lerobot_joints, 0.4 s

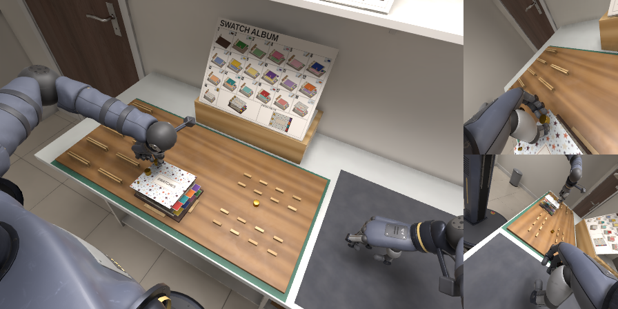R joints 69 74 -79 77 124 -79 -94, 465 -434 115, 0 0 -100, 0 100 0, 17, tips 17 24 107, 17 69 107, 6 43 74, -10 40 66, -21 39 60. L joints 82 37 -104 115 61 -110 154, 452 210 92, 0 0 -100, -27 -96 0, 16, tips 15 -31 125, 24 -62 125, 6 -62 125, -10 -40 66, -21 -39 60. Torso joints 707. Base. Camera 92 -241 748, 58 29 -76, 48 -87 3
{"right_j1.pos": 68.6, "right_j2.pos": 73.6, "right_j3.pos": -79.4, "right_j4.pos": 77.2, "right_j5.pos": 124.2, "right_j6.pos": -79.4, "right_j7.pos": -94.1, "right_grip.pos": 18, "right_thumb_x.pos": 16.7, "right_thumb_y.pos": 23.9, "right_thumb_z.pos": 106.6, "right_index_x.pos": 17.1, "right_index_y.pos": 69.1, "right_index_z.pos": 107.4, "right_middle_x.pos": 6.4, "right_middle_y.pos": 43.2, "right_middle_z.pos": 74.0, "right_ring_x.pos": -9.8, "right_ring_y.pos": 40.2, "right_ring_z.pos": 66.1, "right_little_x.pos": -21.5, "right_little_y.pos": 39.1, "right_little_z.pos": 59.5, "left_j1.pos": 82.2, "left_j2.pos": 36.6, "left_j3.pos": -103.6, "left_j4.pos": 115.1, "left_j5.pos": 61.0, "left_j6.pos": -110.1, "left_j7.pos": 154.5, "left_grip.pos": 16, "left_thumb_x.pos": 14.8, "left_thumb_y.pos": -30.8, "left_thumb_z.pos": 124.5, "left_index_x.pos": 24.2, "left_index_y.pos": -61.5, "left_index_z.pos": 125.3, "left_middle_x.pos": 6.5, "left_middle_y.pos": -61.6, "left_middle_z.pos": 125.4, "left_ring_x.pos": -9.7, "left_ring_y.pos": -40.1, "left_ring_z.pos": 66.0, "left_little_x.pos": -21.4, "left_little_y.pos": -38.8, "left_little_z.pos": 59.8, "t1.pos": 707.0, "forward.pos": 0.0, "left.pos": 0.0, "turn_left.pos": 0.0}

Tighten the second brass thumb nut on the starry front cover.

{"right_j1.pos": 68.7, "right_j2.pos": 73.6, "right_j3.pos": -79.3, "right_j4.pos": 77.1, "right_j5.pos": 124.2, "right_j6.pos": -79.5, "right_j7.pos": -94.1, "right_grip.pos": 18, "right_thumb_x.pos": 16.6, "right_thumb_y.pos": 23.3, "right_thumb_z.pos": 106.6, "right_index_x.pos": 17.1, "right_index_y.pos": 69.1, "right_index_z.pos": 107.4, "right_middle_x.pos": 6.4, "right_middle_y.pos": 43.4, "right_middle_z.pos": 73.5, "right_ring_x.pos": -9.8, "right_ring_y.pos": 40.2, "right_ring_z.pos": 65.5, "right_little_x.pos": -21.1, "right_little_y.pos": 39.2, "right_little_z.pos": 58.8, "left_j1.pos": 85.8, "left_j2.pos": 39.8, "left_j3.pos": -108.8, "left_j4.pos": 121.2, "left_j5.pos": 53.2, "left_j6.pos": -103.1, "left_j7.pos": 142.3, "left_grip.pos": 0, "left_thumb_x.pos": 15.7, "left_thumb_y.pos": -40.0, "left_thumb_z.pos": 121.6, "left_index_x.pos": 23.4, "left_index_y.pos": -57.2, "left_index_z.pos": 124.3, "left_middle_x.pos": 6.5, "left_middle_y.pos": -57.3, "left_middle_z.pos": 123.4, "left_ring_x.pos": -9.7, "left_ring_y.pos": -40.2, "left_ring_z.pos": 64.5, "left_little_x.pos": -21.4, "left_little_y.pos": -38.8, "left_little_z.pos": 58.3, "t1.pos": 706.1, "forward.pos": 0.0, "left.pos": 0.0, "turn_left.pos": 0.0}
